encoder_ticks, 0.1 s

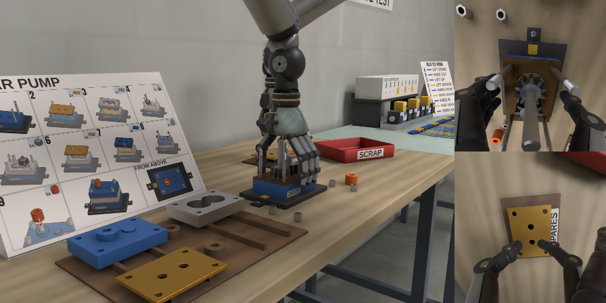R joints 83 19 -124 53 -56 15 -49, 644 -238 69, 0 1 -100, -100 1 0, 24, tips 0 -22 145, 23 103 129, 0 20 147, -23 102 129. L joints 79 7 -117 88 -61 -10 -10, 447 6 49, 0 0 -100, 100 -1 0, 102, tips 0 61 145, 23 -59 147, 0 -59 147, -23 -59 147. Torso joints 926. Base. Camera -32 737 287, 65 -73 -21, -75 -66 -1
2992,2261,640,2650,1411,2221,1495,24,0,-22,145,23,103,129,0,20,147,-23,102,129,2943,2128,719,3044,1350,1930,1935,102,0,61,145,23,-59,147,0,-59,147,-23,-59,147,926,0,0,2048

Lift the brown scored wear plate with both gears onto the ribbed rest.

2992,2261,640,2650,1411,2221,1495,24,0,-23,145,23,103,129,0,20,146,-23,102,129,2943,2128,719,3045,1350,1930,1936,88,0,55,145,23,-50,147,0,-51,147,-23,-50,147,926,0,0,2048
